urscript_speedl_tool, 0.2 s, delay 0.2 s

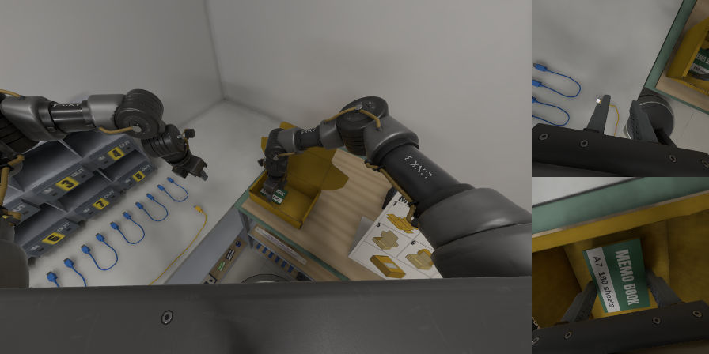R 40 675 398, 0 100 0, 56 0 83, 74. L -236 511 372, 9 97 21, 91 0 -41, 32. Base. Head -1 54. Camera 716, 0 81 58, 100 0 0

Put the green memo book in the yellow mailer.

speedl(in_tool([-0.004, -0.004, 0.018, 0.00, 0.00, 0.00]), a=5) # right
rq_move(98) # right
speedl(in_tool([0.000, 0.000, 0.000, 0.00, 0.00, 0.00]), a=5) # left
rq_move(182) # left
set_base([0.000, 0.000, 0.00])
set_head([0.00, 0.00])
